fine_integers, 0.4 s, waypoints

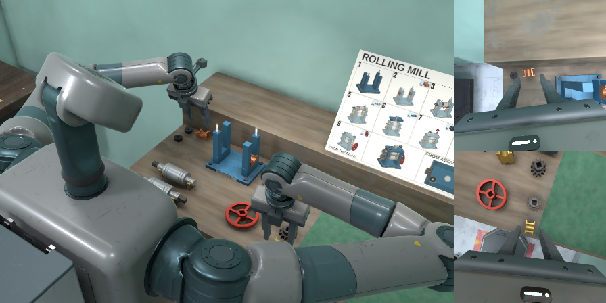R 449 -176 79, 17 3 -98, 16 -99 0, 51. L 729 272 91, 37 4 -93, 10 -99 0, 52. Base. Camera -285 -490 1008, 65 42 -64, 55 -84 1
44881,-17551,7915,-31048,-2506,-2724,5052,72867,27152,9116,-30614,-1565,-5961,5230,0,0,0

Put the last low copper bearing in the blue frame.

44878,-17557,7909,-31052,-2508,-2720,5052,73315,27909,5397,-30590,-1574,-6065,5230,17,16,-3
